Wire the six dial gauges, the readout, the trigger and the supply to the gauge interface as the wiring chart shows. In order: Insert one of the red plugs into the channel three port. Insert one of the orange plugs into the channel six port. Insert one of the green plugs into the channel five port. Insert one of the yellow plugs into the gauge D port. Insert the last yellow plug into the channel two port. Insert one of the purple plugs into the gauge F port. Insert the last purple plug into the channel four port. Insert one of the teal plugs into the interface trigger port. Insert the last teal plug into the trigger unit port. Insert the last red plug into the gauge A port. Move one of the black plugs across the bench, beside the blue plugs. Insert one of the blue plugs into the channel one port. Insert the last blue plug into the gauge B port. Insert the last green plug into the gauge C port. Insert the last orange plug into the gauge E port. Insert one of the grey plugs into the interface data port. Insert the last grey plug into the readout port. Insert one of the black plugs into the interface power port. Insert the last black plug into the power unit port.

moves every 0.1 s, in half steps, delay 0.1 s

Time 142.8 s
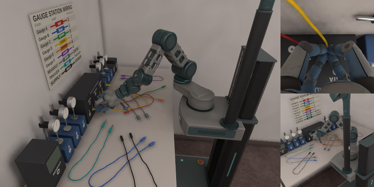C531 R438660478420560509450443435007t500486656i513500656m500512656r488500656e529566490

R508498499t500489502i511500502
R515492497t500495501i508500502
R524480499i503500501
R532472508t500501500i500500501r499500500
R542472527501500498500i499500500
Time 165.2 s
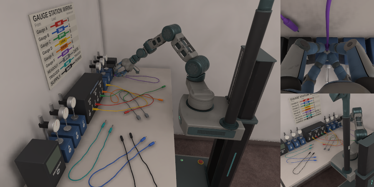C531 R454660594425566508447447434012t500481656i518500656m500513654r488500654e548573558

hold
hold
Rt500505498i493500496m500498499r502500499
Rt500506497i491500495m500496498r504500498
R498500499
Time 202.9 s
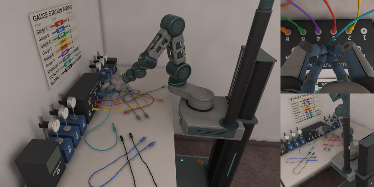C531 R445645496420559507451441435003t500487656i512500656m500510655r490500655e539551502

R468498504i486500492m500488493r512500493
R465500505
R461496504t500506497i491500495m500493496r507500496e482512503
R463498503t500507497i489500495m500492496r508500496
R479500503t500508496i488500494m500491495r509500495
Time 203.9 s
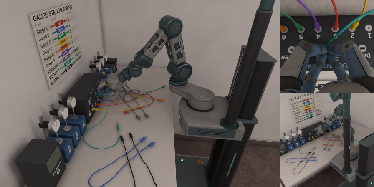C531 R440645497420560507450442435005t500487657i513500656m500511656r489500656e537552503

hold
hold
hold
Rr504500497
hold
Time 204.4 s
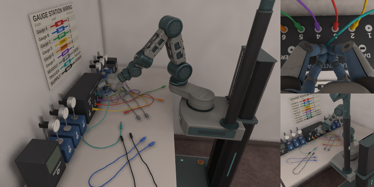C531 R440645497420560507450442435005t500487657i513500656m500511656r489500656e537552503

hold
Rm500496498r504500498
R483500502t500503499i495500498m500497498r503500499
R486500501t500499500i500500499m500502500r498500500
R490500500t500492500i507500500m500509501r491500501
R496500499t500490501i510500501m500512502r488500502
R506498499t500490501i511500501
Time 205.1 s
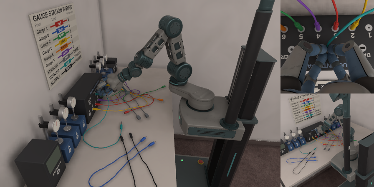C531 R440645497420559507451441436013t500483656i516500656m500516656r484500656e537552503

R514494499t500493501i509500502r494500501
R521486497500502500500t500498500i503500501
R529478490500504500500e534494510
R538476479501512498500t500501500i499500500e534496500
R547488466500526497500t500501500e511502471
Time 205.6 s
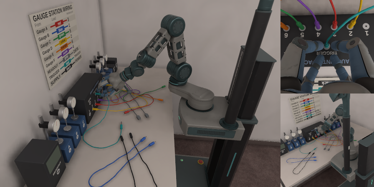C531 R445641496420559509450441437029t500475657i525500658m500523658r476500658e544551504

R543506442500542497500e480508427
R540522427501556496500e452522382
R540532417501566496500
R541536412500572497500
R543536411498574496500
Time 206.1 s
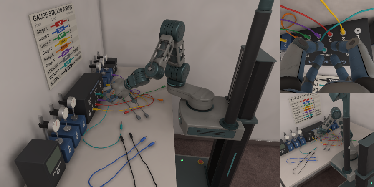C531 R456644482431562538427443461028t500476657i524500658m500523658r476500658e537555483

R541540412498574496500
R543542414497572495500
R542542415497572495500
R538542423497566497500
R530542436497554497500e457550405
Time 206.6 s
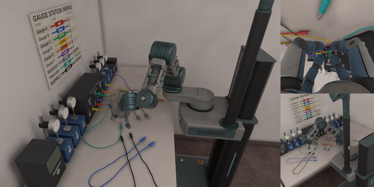C531 R470655458475566571418446521028t500476657i524500658m500524658r476500658e520574440

R523536457497538497500e470528433
R514526477498520499500
R504516493
R500506500
hold
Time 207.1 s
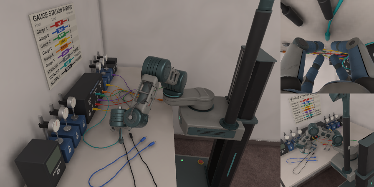C531 R474663450493567574425447540028t500476657i524500658m500524658r476500658e516579430

hold
R500500500
R500504500
R500512500500502500500
R499522502
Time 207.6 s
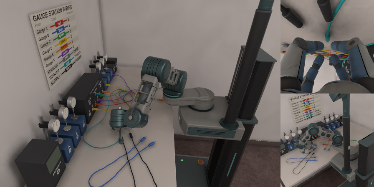C531 R474664450493567574425447541028t500476657i524500658m500524658r476500658e516580430

R499532502500502500500
R499532502500502500500
R498522499
R500512500
hold
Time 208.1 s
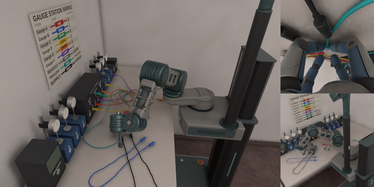C531 R474669450495566575426447542025t500480656i520500656m500524658r476500658e514583429

Rt500496502i504500502
Rt500495502i505500502
Rt500494503i506500503
Rt500496502i504500502m500494500r510500500
Rr511500500
Ri503500501m500494499r506500499
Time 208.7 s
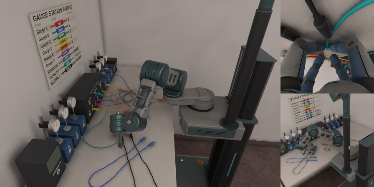C531 R474669450495567574426447542021t500480656i520500656m500520658r483500658e514583429

Rt500497501m500494499r505500499
Rt500498501i501500501m500497499
Rt500502499i494500498m500492496r509500496
R499508502500500500500t500507497i488500494m500487492r514500492
Rt500508496i486500493m500485491r516500491
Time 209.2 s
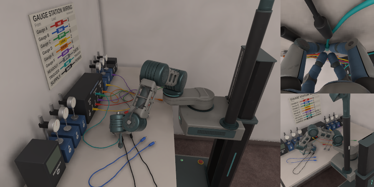C531 R474669450495567574426448542011t500482655i518500655m500512655r491500655e514583430

hold
Rt500507497i487500494
hold
hold
R499502502t500509496i484500492m500485492r514500491
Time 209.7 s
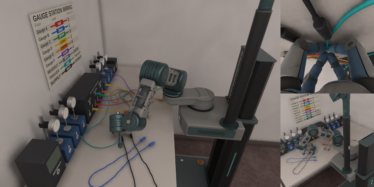C531 R474670450495567574426448543009t500483655i517500655m500511654r492500654e514583430

R499500502t500512494i480500489m500481488r518500488
R499490502i480500488r519500487
R499478504t500512493i479500488m500481488
R497464516t500507497i486500493m500487493r512500493
R492458535t500503499i494500497m500494497r505500497
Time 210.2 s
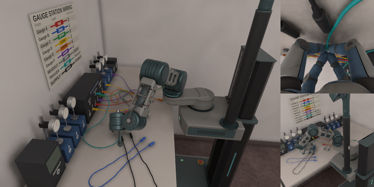C531 R474667451495567574426447542008t500483655i517500655m500511654r493500654e515582430

R483456564
R477458590500502500500
R479464610
R484472619500502500500
R497480622
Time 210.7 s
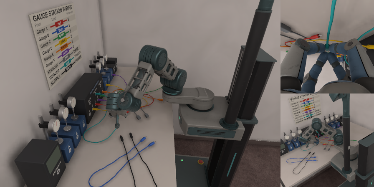C531 R469655476496567574426448543010t500482656i518500655m500511655r492500655e513570450

R506486624502502501500
R512490627
R515490626500502500500t500506497i490500495m500491495r509500495
R515490626t500507496i487500493m500488493r512500493
R515492626500502500500t500509495i484500491m500486491r514500491
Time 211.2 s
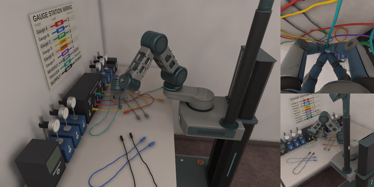C531 R471652510496567574427447544010t500482655i518500655m500511655r492500654e516562473

R515494626t500504498i492500496m500493496r506500496
R513494628500498500500t500505498i490500495m500491495r508500495e522488586
R511498628500492500500t500507497i488500494m500488494r511500494e527490587
R511502631500486500500t500509496i485500492m500486492r514500492
R508504629500482500500t500511495i483500491m500483490r516500490
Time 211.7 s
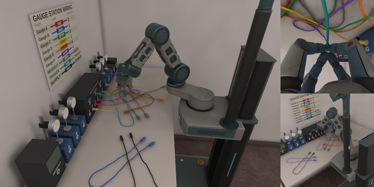C531 R474652541494567574426448542010t500482655i517500655m500511655r492500654e520559491

R508506626500480500500t500512494i480500489m500481488r518500488
R506506627499480502500t500512493i480500488m500480487r519500487
R506506627500478503500i480500488
R506506627502478501500
R506506624500476500500
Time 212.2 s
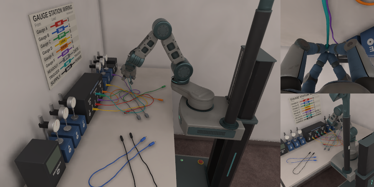C531 R476653575481567572420448528009t500483655i516500655m500511655r493500654e528557513

R504506618499470502500
R503506606499462502500
R500506588499448502500
R497508573499438502500
R498508566499432502500
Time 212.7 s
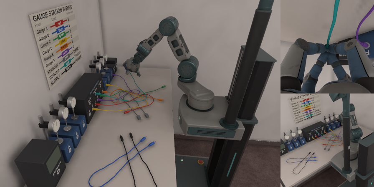C531 R475656604455568558415448494009t500483655i516500655m500511655r493500654e544559538

R495506563500428503500
R485504553499426502500
R475504539499428502500
R461506519497436500500
R451508503498446499500
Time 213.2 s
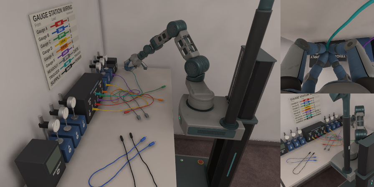C531 R471658615431568525430448450009t500483655i516500655m500511655r493500654e556567558

R449510496500462497500
R454510496500478500500
R467508499t500510495i483500491m500483490r515500490
R482506500500498500500t500505498i491500495m500491495r508500495
R492502501t500503499i494500497m500494497r505500497
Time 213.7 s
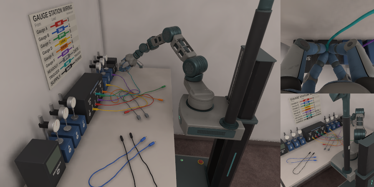C531 R460660614428569508444449435009t500482655i516500655m500511655r493500654e550579568

hold
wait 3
R498500499
hold
hold
R496498499499498502500
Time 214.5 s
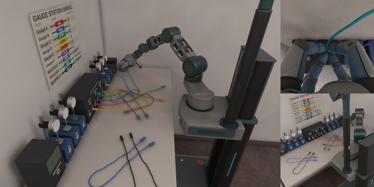C531 R459660615428569508444449435011t500482655i517500655m500512655r492500654e549579568

R493498499500496503500
R490498500500496503500
R490498500500496503500
R490500500
R489500501
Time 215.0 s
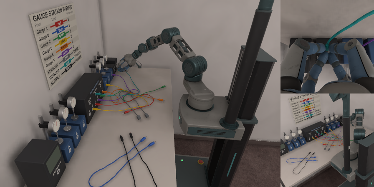C531 R457660614427568506447448434011t500482655i517500655m500512655r492500654e549581569

R487498500
R486498501
R487500503
R489500501
Rt500505498i492500496m500492495r507500496
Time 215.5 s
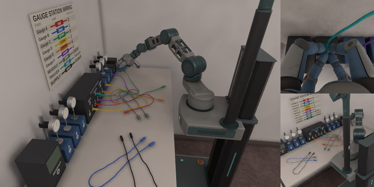C531 R455660615427568506446448434011t500482655i517500655m500512655r492500654e547582569

Rt500507497i489500495m500489494r510500494
Rt500508496i486500493m500486492r512500492
Rt500510495i484500492m500484491r515500491
Rt500512494i481500489m500481488r518500488
R493502496501500508500t500513493i480500488m500480487r519500487
